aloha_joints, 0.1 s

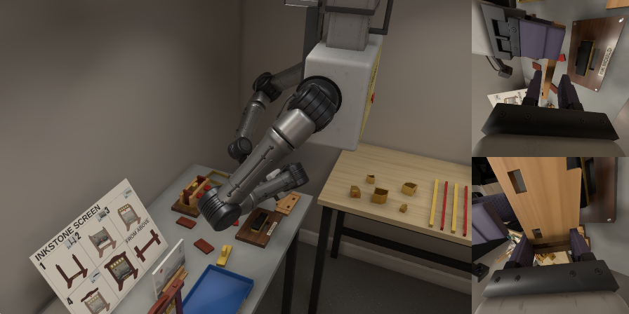R joints 58 19 -110 100 100 -60 0, 234 9 156, -66 22 -72, 69 -22 -69, 60. L joints 39 31 -122 134 -26 -97 8, 207 76 190, 67 -22 -71, -67 22 -71, 30. Torso joints 560. Base. Camera -161 1259 1114, 32 -78 -53, -93 -38 0
[0.680, 0.540, -2.131, 2.344, -0.448, -1.685, 0.141, 0.32, 1.007, 0.329, -1.917, 1.742, 1.741, -1.046, 0.000, 0.64, 0.560, 0.000, 0.000, 0.000]

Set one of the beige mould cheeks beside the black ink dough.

[0.681, 0.541, -2.132, 2.343, -0.449, -1.683, 0.140, 0.32, 1.002, 0.322, -1.908, 1.733, 1.755, -1.049, 0.003, 0.53, 0.560, 0.000, 0.000, 0.000]
